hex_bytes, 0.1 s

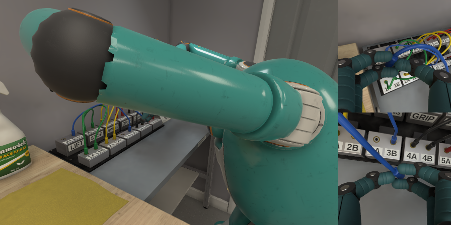R -97 302 756, -46 84 29, 35 -13 93, 0, tips 0 -8 128, 12 12 131, -12 3 128. L -325 137 613, -31 70 64, 77 -20 60, 0, tips 0 8 130, 12 -11 131, -12 -2 126. Base. Camera 1262, 1 33 94, 100 -3 0

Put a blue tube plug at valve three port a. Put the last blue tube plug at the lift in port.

8397B48087F388B940FFF8008008008008008008008008008B579E8CD7B18F9778FFF800800800800800800800800800800800800
